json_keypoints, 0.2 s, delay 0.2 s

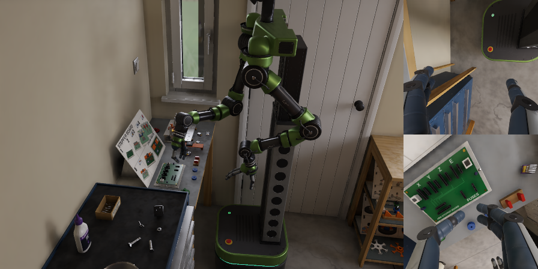R 457 134 903, -6 -6 -100, -50 -86 8, 21, tips 0 -19 145, 12 19 147, -12 19 146. L 114 202 813, 38 -11 -92, -92 8 -39, 126, tips 0 75 145, 12 -74 147, -12 -74 147. Base. Camera 201 1791 2083, 7 -85 -52, -100 -8 0
{"right": {"points": [463.6, 140.8, 1022.7, 466.9, 151.1, 901.5, 446.3, 115.9, 904.8], "thumb": [0.0, -19.4, 145.5], "index": [11.5, 18.9, 146.7], "middle": [-11.5, 18.5, 146.4]}, "left": {"points": [68.4, 214.8, 923.1, 47.0, 208.3, 784.4, 181.0, 195.9, 841.2], "thumb": [0.0, 75.2, 145.4], "index": [11.5, -74.1, 146.5], "middle": [-11.5, -74.1, 146.5]}, "base": [0.0, 0.0, 0.000]}

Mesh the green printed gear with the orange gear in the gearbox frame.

{"right": {"points": [428.5, 252.8, 1009.5, 432.2, 265.1, 888.4, 418.6, 226.2, 891.1], "thumb": [0.0, -19.7, 145.0], "index": [11.5, 19.4, 146.2], "middle": [-11.5, 19.0, 146.4]}, "left": {"points": [68.2, 214.6, 923.0, 46.9, 208.1, 784.3, 180.9, 195.7, 841.3]}, "base": [0.1, -0.1, 0.000]}
